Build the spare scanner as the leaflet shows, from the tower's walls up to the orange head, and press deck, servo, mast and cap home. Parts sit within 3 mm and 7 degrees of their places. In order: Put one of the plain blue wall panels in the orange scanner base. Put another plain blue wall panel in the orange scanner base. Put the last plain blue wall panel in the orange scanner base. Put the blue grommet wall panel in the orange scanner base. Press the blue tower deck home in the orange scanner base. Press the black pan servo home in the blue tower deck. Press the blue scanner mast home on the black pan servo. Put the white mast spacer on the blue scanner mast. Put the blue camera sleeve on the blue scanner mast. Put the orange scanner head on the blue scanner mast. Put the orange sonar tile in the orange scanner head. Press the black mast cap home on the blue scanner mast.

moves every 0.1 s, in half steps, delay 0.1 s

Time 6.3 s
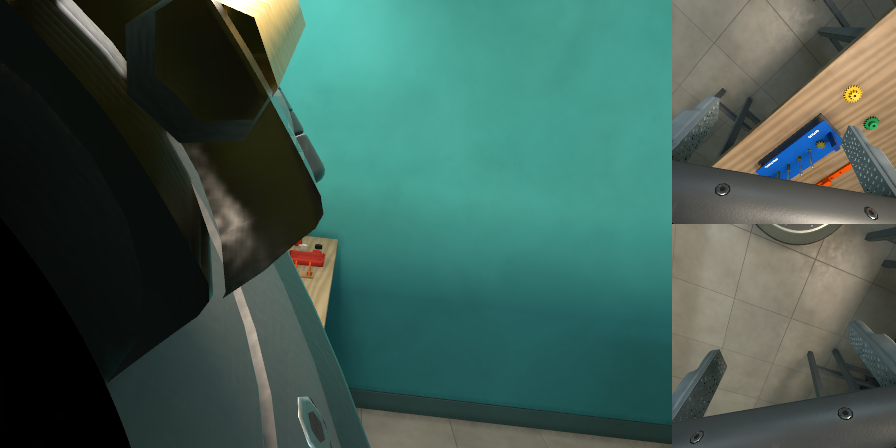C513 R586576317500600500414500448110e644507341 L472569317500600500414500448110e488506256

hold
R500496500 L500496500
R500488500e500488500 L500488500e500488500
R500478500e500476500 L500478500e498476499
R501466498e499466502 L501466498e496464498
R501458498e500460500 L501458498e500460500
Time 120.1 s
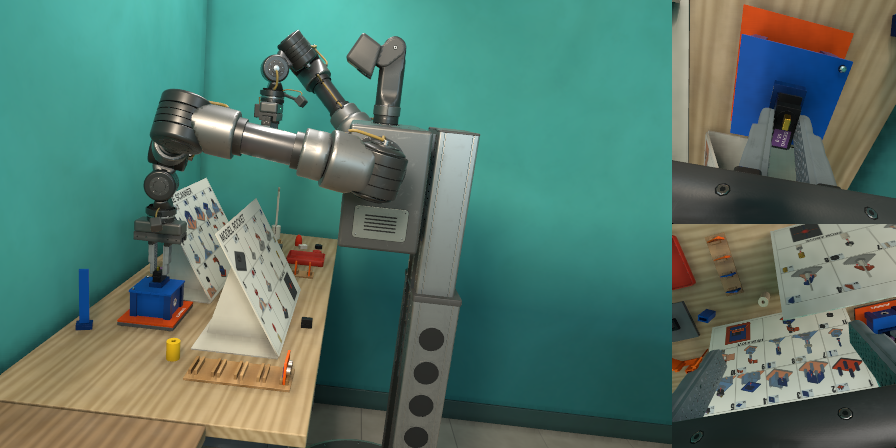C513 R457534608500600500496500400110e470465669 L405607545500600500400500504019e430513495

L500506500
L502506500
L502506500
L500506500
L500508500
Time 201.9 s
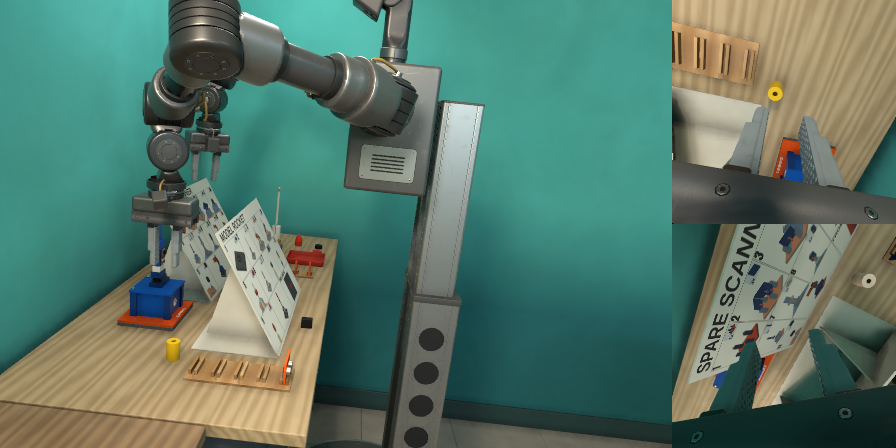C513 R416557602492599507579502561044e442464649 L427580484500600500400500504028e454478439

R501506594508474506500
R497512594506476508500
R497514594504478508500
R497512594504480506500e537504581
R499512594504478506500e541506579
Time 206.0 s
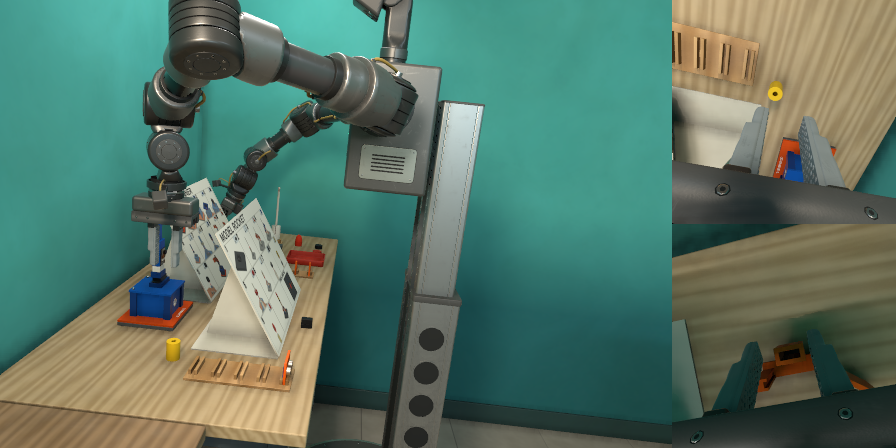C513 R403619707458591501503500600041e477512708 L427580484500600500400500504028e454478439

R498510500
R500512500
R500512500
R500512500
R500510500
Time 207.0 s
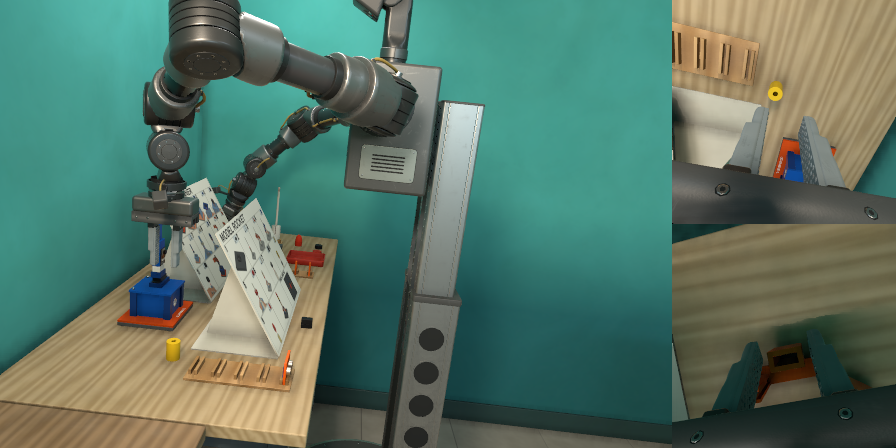C513 R403626707458591501503500600041e475517705 L427580484500600500400500504028e454478439

R500508500
R502506500
hold
R500500500
hold
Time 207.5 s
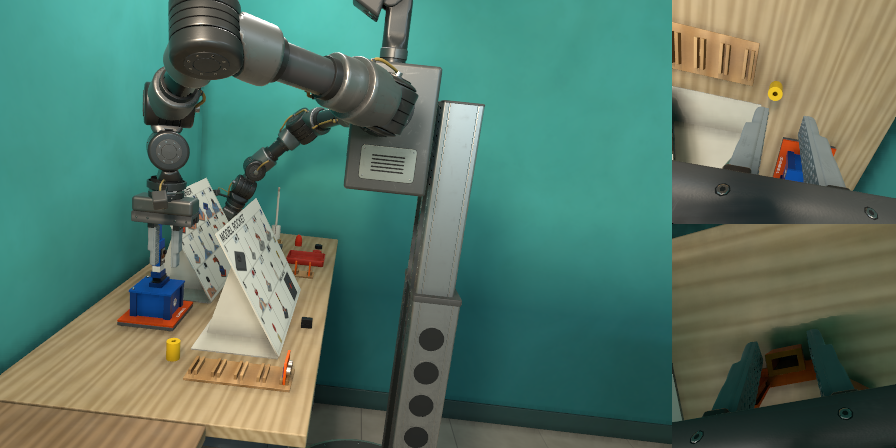C513 R402628707458591501503500600041e475519705 L427580484500600500400500504028e454478439

hold
R500500500500500500460
hold
hold
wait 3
R502486500
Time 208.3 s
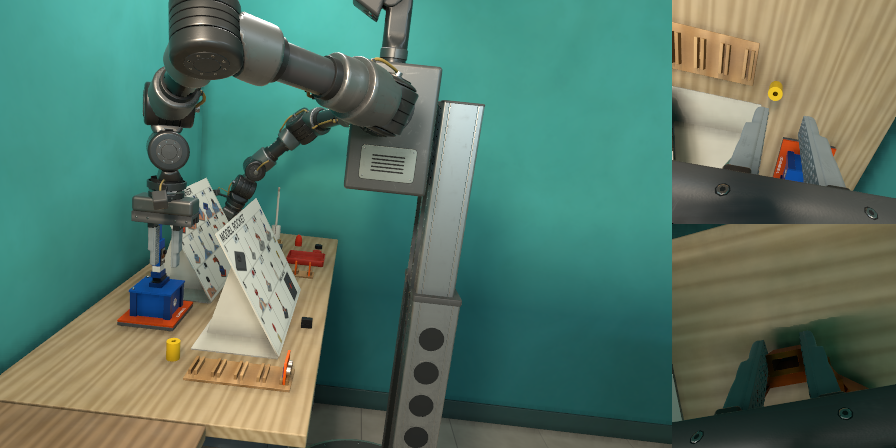C513 R402628707458591501503500600029e475519705 L427580484500600500400500504028e454478439

R502472502
R502456502
R502446500
R502440502
R500440500
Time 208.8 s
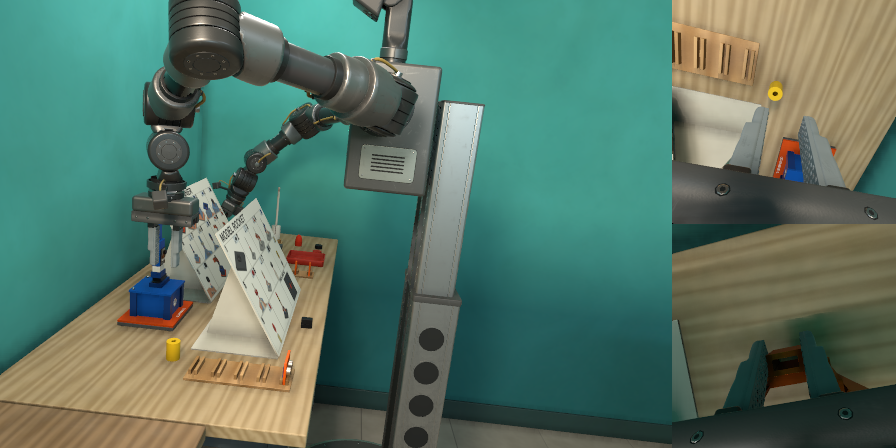C513 R403620708458591501503500600029e478513708 L427580484500600500400500504028e454478439

R498442498
R498444498
R498452498
R500464498
R500482498
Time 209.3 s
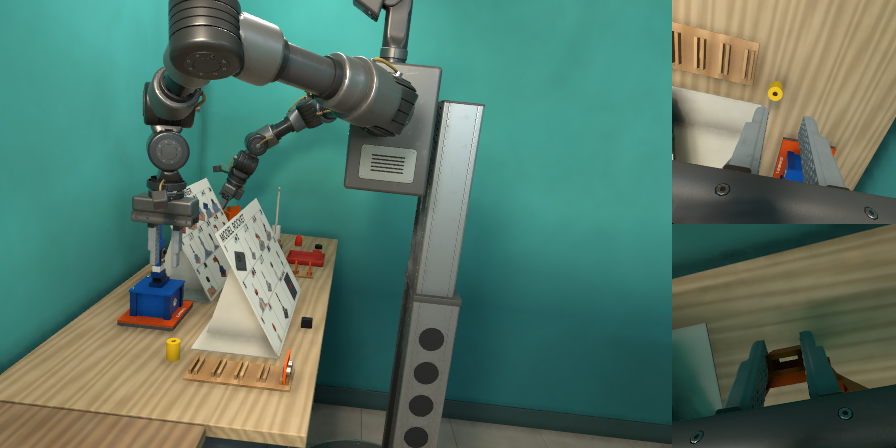C513 R403605707458591501503500600029e482504712 L427580484500600500400500504028e454478439

R500494500
hold
hold
hold
R502482498e506486504
R506464496e510474508
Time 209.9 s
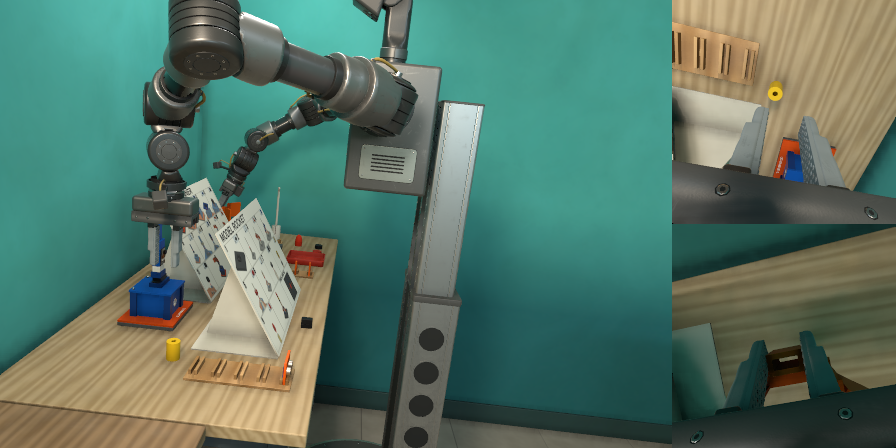C513 R403602707458591501503500600029e482503713 L427580484500600500400500504028e454478439

R510442494
R512430492
R514422490
R516420489
R519420483
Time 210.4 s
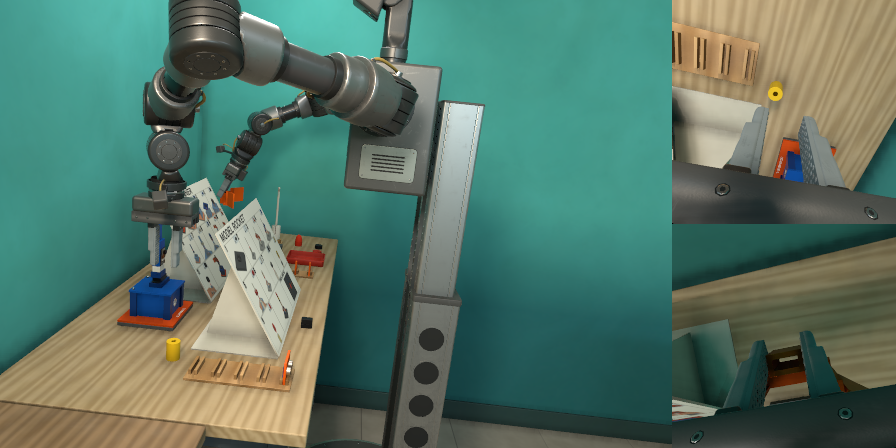C513 R405586705457590501503500600029e488495716 L427580484500600500400500504028e454478439

R523426473
R527432467
R529434463
R529436459e516470503
R527440457
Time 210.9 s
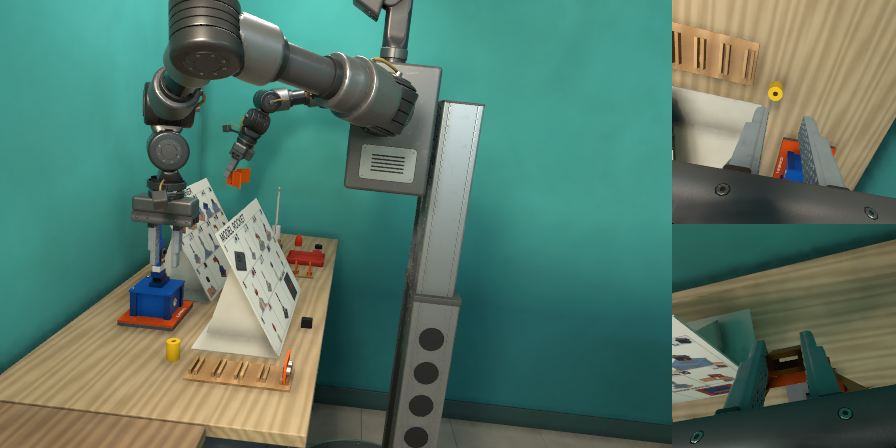C513 R412567698457590501503500600029e495488719 L427580484500600500400500504028e454478439

R520452447
R512468438
R504482428
R499488420
R499490418
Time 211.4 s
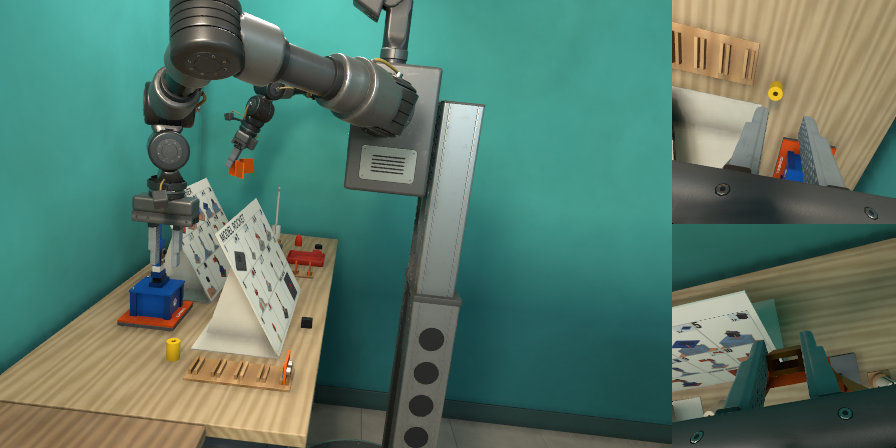C513 R415557682458591501504500600029e493482717 L427580484500600500400500504028e454479439

R499490418
R499492420e445472464
R499492420
R499492418
R499494418
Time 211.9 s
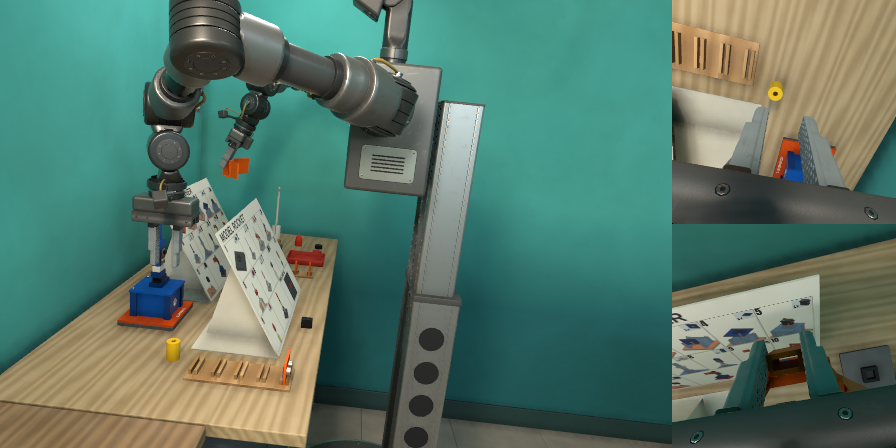C513 R415555661458591501503500600029e479476709 L427580484500600500400500504028e454478439

R497492418
R499490420
R501490420e444472436
R503492418e446470430
R501492418
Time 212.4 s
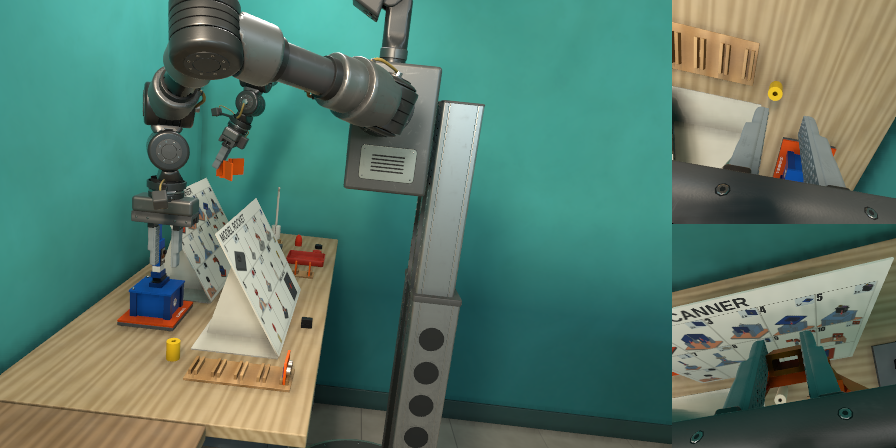C513 R414553639458591501503500600029e463470694 L427580484500600500400500504028e454478439

R501490418
R499490418e459462415
R499492418e463458407
R499492418e467468411
R499492418e471480417
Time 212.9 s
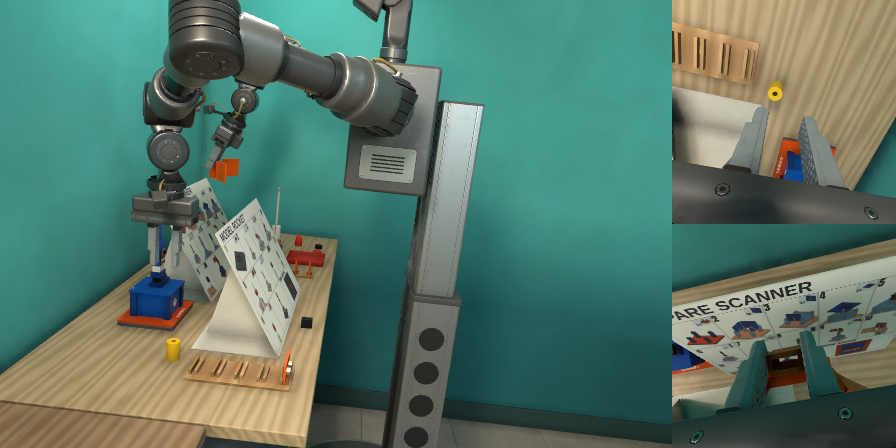C513 R414551618458591502503500600029e451462673 L427580484500600500400500504028e454478439

R495494420
R491498420
R489502420
R487504418
R485504416
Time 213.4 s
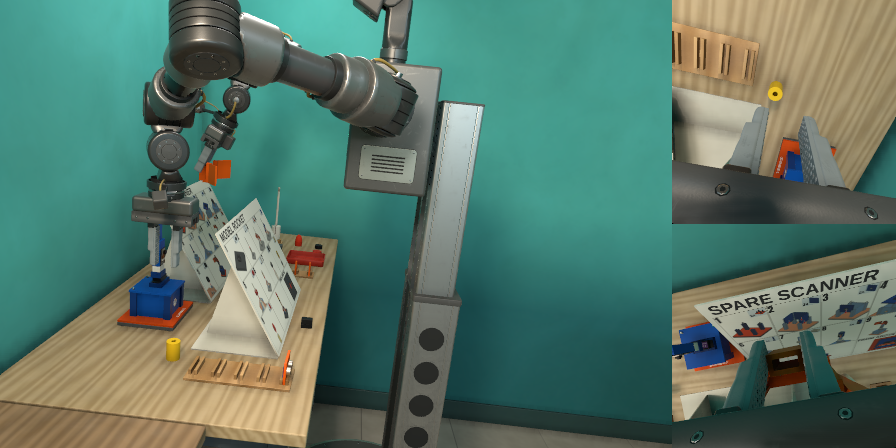C513 R412550597458591502503500600029e444460651 L427580484500600500400500504028e454478439

R485504418
R485502420
R485502420e495506422
R485502420e499504422
R485502420e503504422
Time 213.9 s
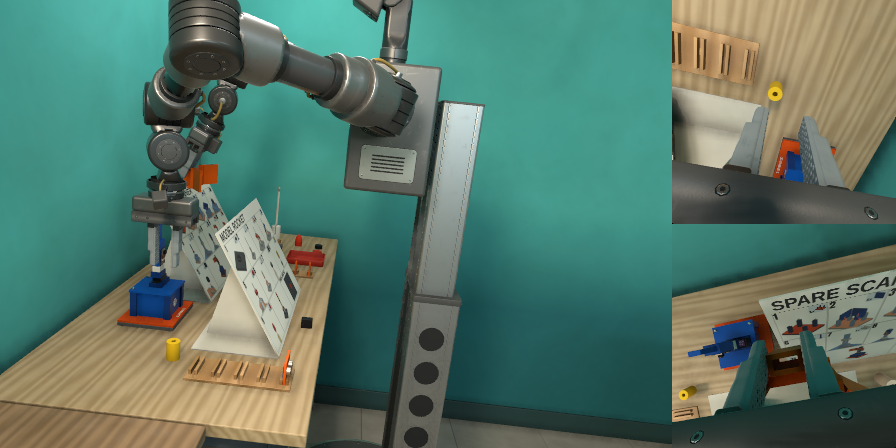C513 R408551575458591502504500600029e441462630 L427580484500600500400500504028e454478439

R483502421e503514424
R483504421e505518424
R487508420e509518424
R489512420
R489520426
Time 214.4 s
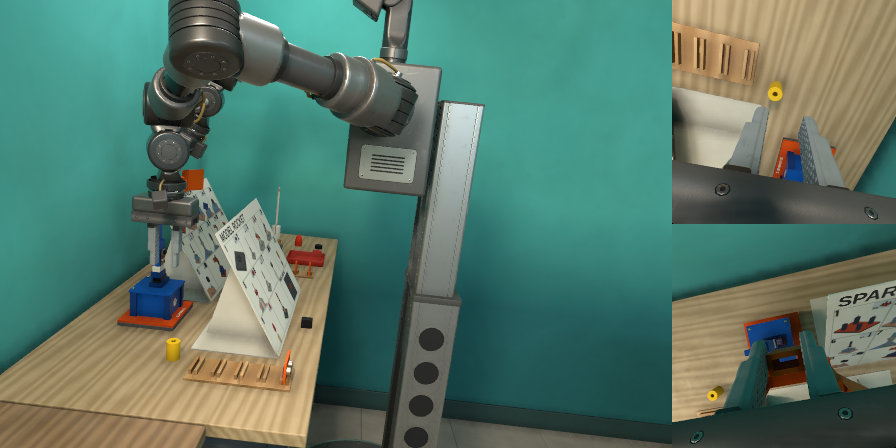C513 R404553554458591502504500600029e442465610 L427580484500600500400500504028e454478439

R490530436
R495534458e503542460
R495530480e499532480
R498520496e498518492
hold
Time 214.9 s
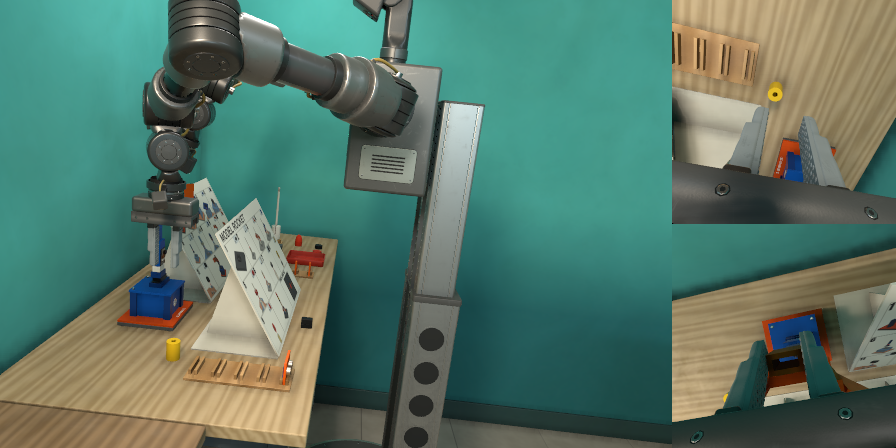C513 R401560542458591502503500600029e444474596 L427580483500600500400500504028e454478439

hold
R500498500
hold
R500500500
R500502502
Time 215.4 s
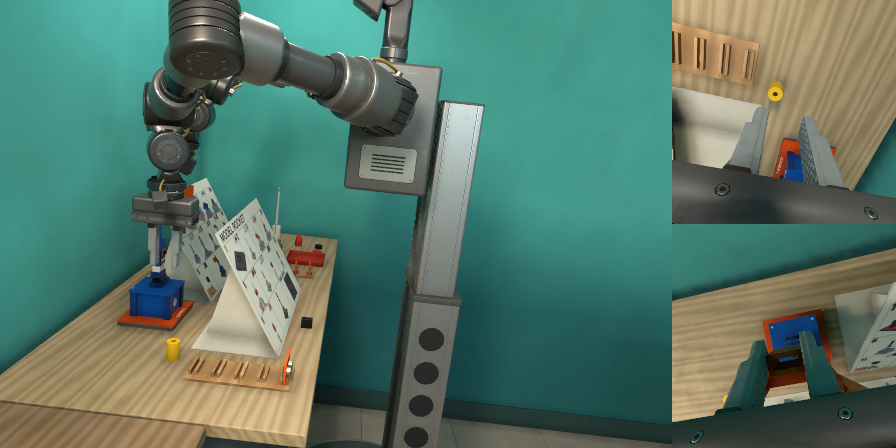C513 R401561542458591501503500600029e443474596 L427580483500600500400500504028e454478439

R500506502
R500508502
R502510502
R502512500
R500510500
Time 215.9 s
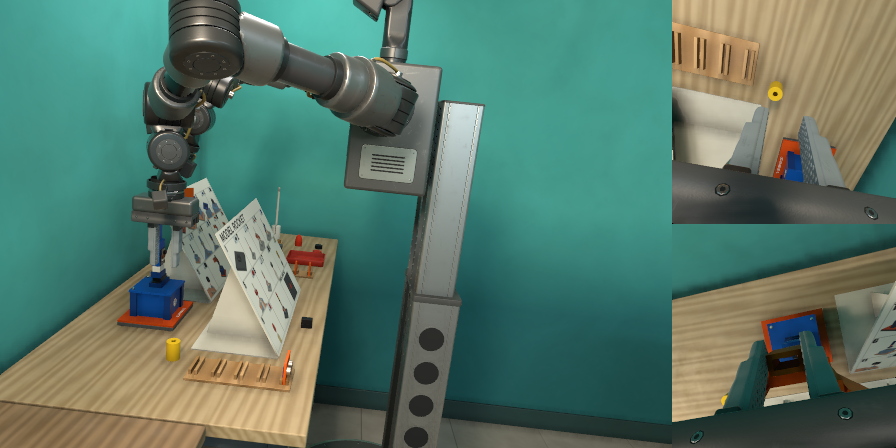C513 R402563543458591501503500600029e443476596 L427580484500600500400500504028e454478439

R500508500
hold
hold
hold
R500502500
R500504502
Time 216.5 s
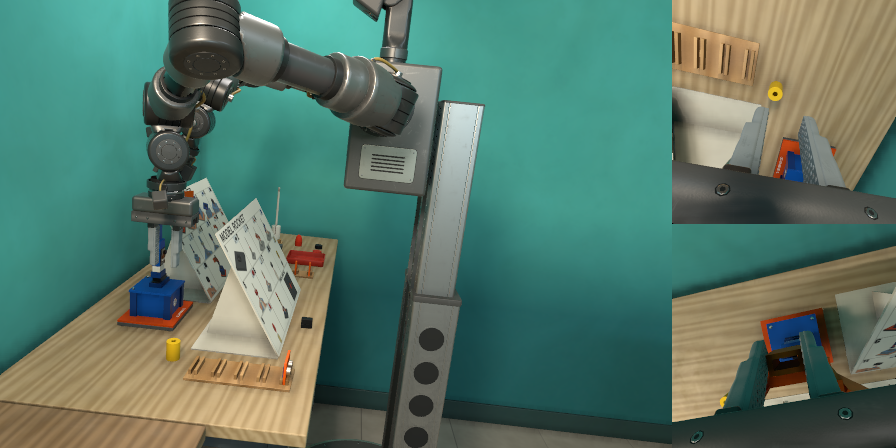C513 R401564543458591501503500600029e443477596 L427580484500600500400500504028e454478439

R500506502
R500506502
R500506500
R500504500
hold
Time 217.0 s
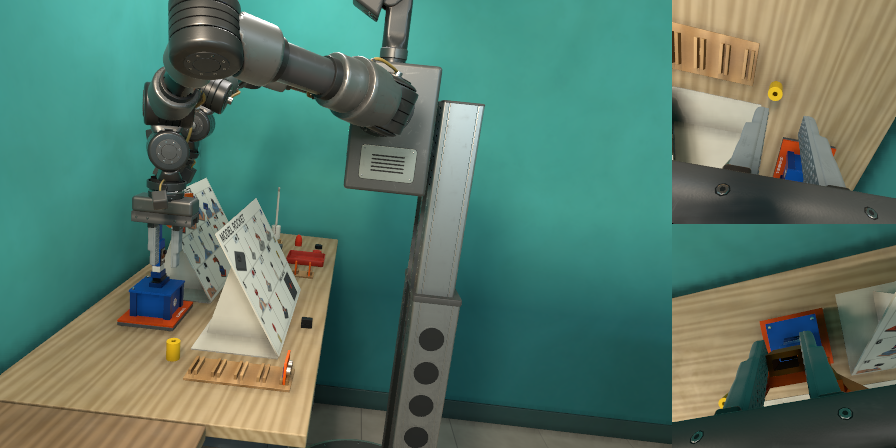C513 R401566543458591501503500600029e443478596 L427580484500600500400500504028e454478439

hold
hold
hold
R500498502
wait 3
R500502500
hold
R500504500
R500506500
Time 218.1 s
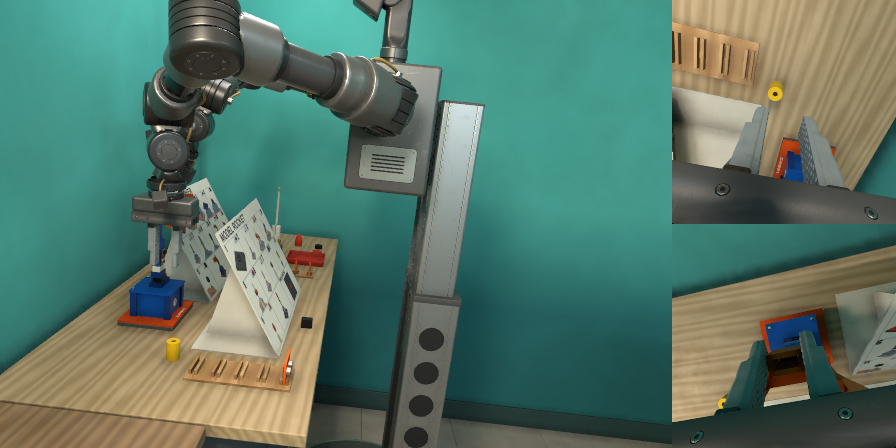C513 R401566543458591501503500600029e443478596 L427580484500600500400500504028e454478439

R500506500
R500506500
R500508502
R500508502
R500506502
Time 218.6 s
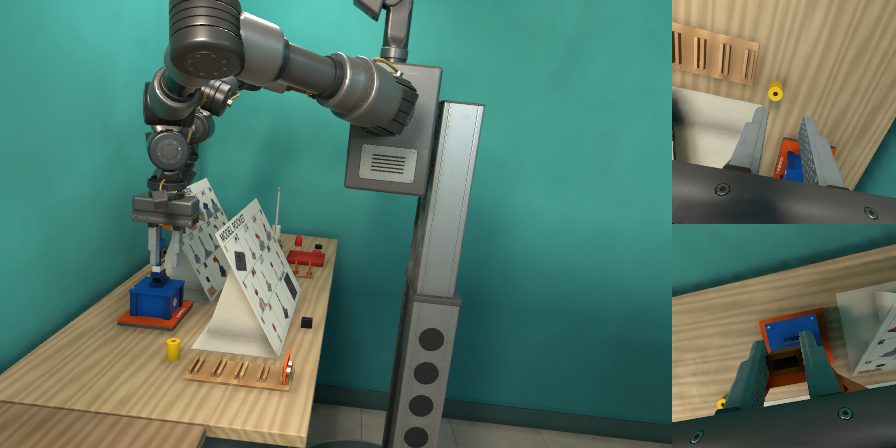C513 R401568543458591501503500600029e442479595 L427580484500600500400500504028e454478439

R500506500
R500506500
R500506500
R500506500
R500506502
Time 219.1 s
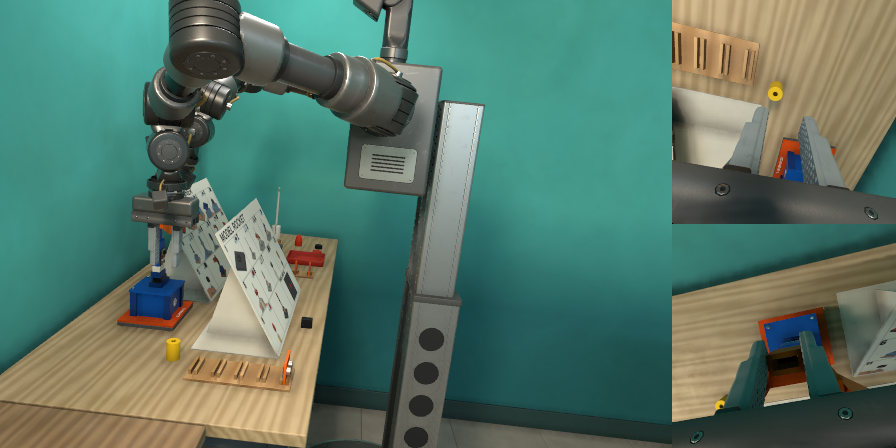C513 R401570543458591501503500600029e442481595 L427580484500600500400500504028e454478439

R500506502
R500506502
hold
hold
hold
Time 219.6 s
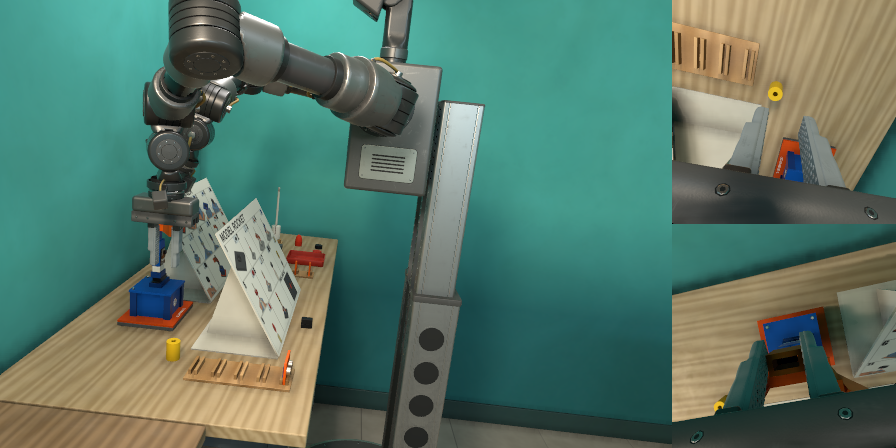C513 R401571543458591501503500600029e442482595 L427580483500600500400500504028e454478439

R500502500
R500504500
R500508500
R500510500
R500510500
R500510500
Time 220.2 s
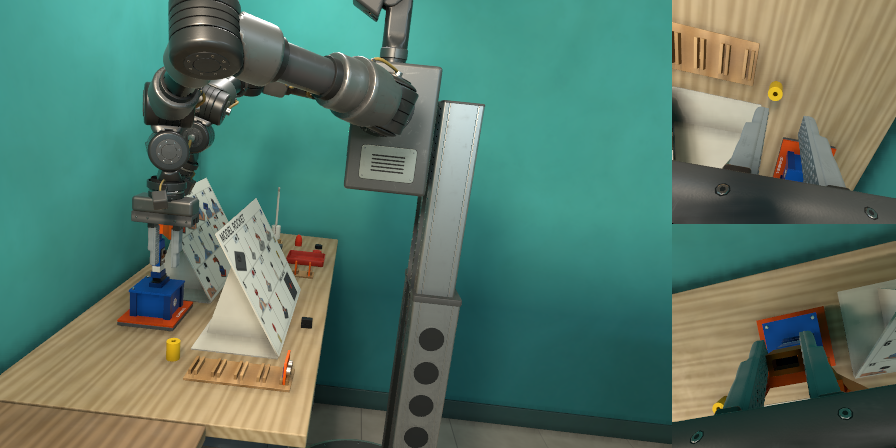C513 R401573543458591501503500600029e442483595 L427580484500600500400500504028e454478439

R500510502
R500512502
R500512502
R500512500
R498512500e498518500
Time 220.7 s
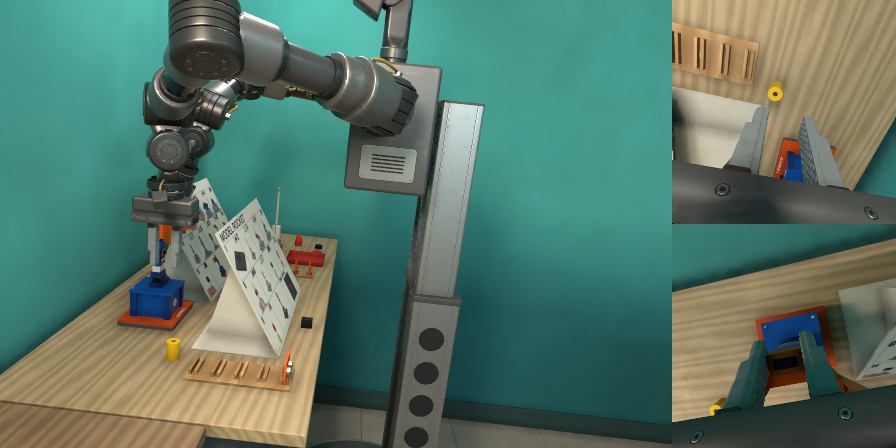C513 R401576543458591501503500600029e442485595 L427580484500600500400500504028e454478439

R498510502e496520504
R500510502e496518506
R500512502e498514502
R498512500
R500508500
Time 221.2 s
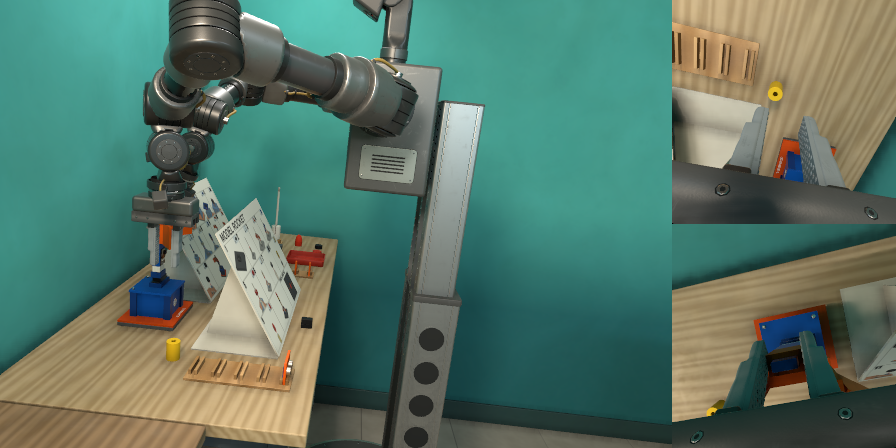C513 R401579543458591501503500600029e441489595 L427580484500600500400500504028e454478439

R500500500
hold
hold
hold
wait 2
R498500502500500500514
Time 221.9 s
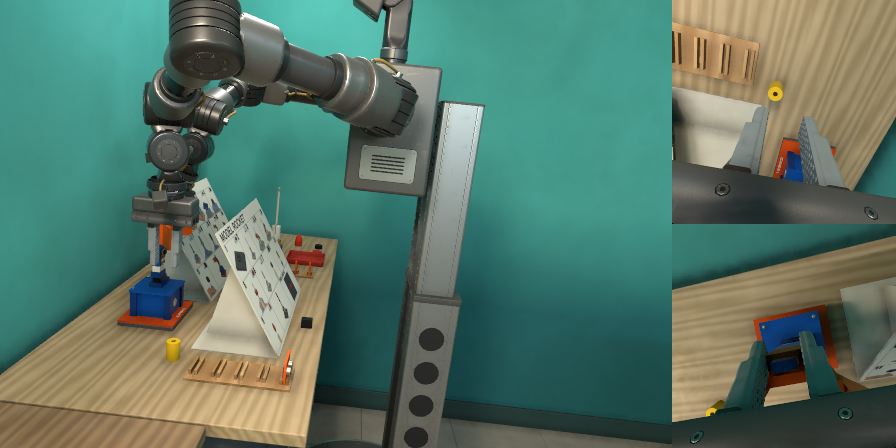C513 R401579543458591501503500600029e441489595 L427580484500600500400500504028e454479439

R498500502500500500513
hold
hold
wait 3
R500482500
R500460502
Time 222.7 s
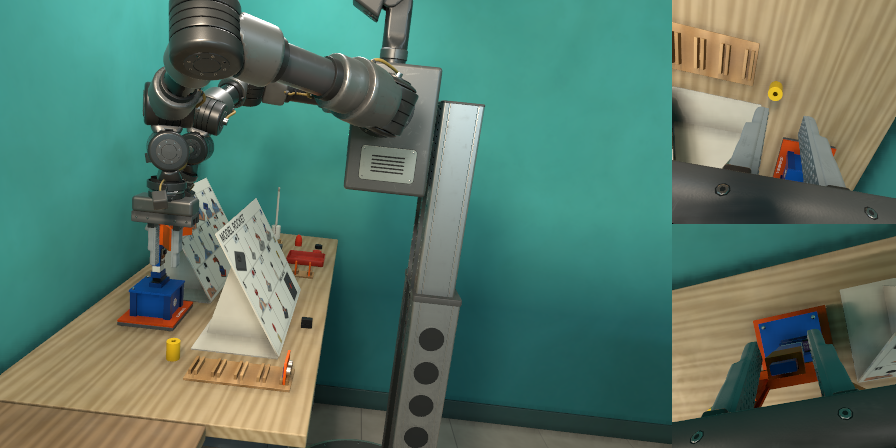C513 R401579543458591501503500600042e441489595 L427580484500600500400500504028e454479439

R502436502
R504426506
R509428526
R514438548
R516448565e496434562
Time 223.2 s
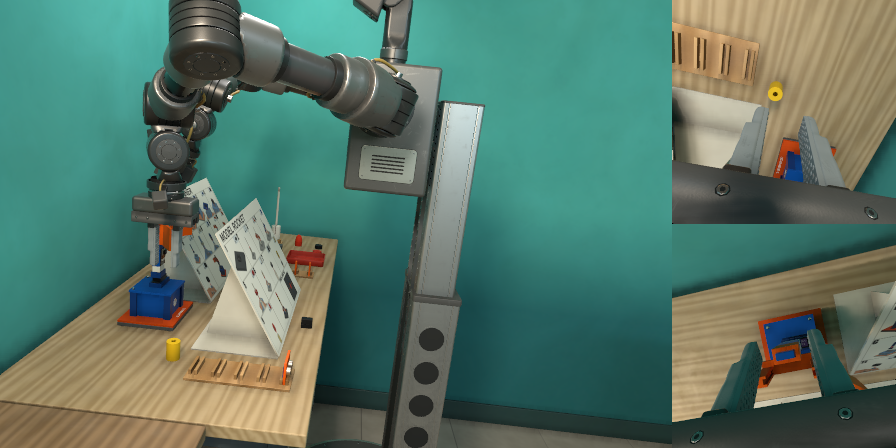C513 R402564545458591501503500600042e441479599 L427580483500600500400500504028e454479439

R517454575e500430568
R519460581e502438572
R521468577500500498500e504446570
R521478579502500494500e505456572
R523488583502500492500e503472578
